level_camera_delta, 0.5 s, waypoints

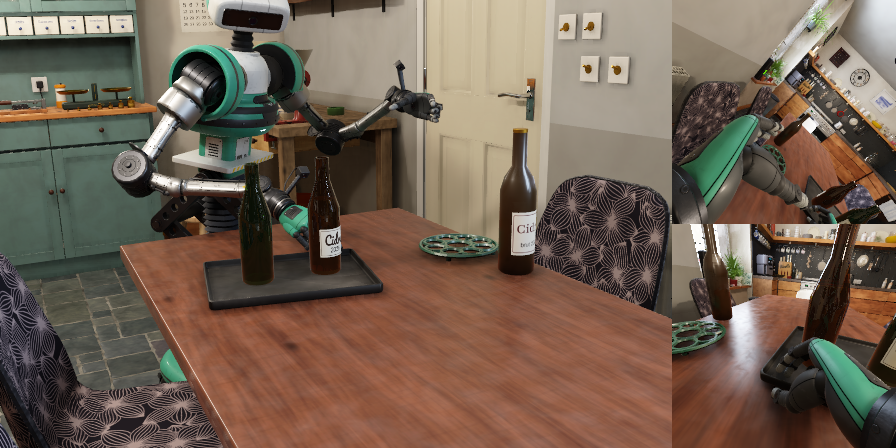R -22 463 1571, 62 78 -5, 29 -29 -91, 24, tips 15 28 125, 24 66 125, 6 67 126, -10 40 65, -21 39 59. L 204 188 1959, -38 13 -91, -92 3 39, 96, tips 15 12 123, 21 -106 124, 4 -106 125, -13 -107 122, -28 -104 102. Camera 1238, -1 25 97, 100 3 0

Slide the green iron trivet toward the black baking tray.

R509471507502503502499t500500500i500500500m500499500r500500501l500501500 L500500500
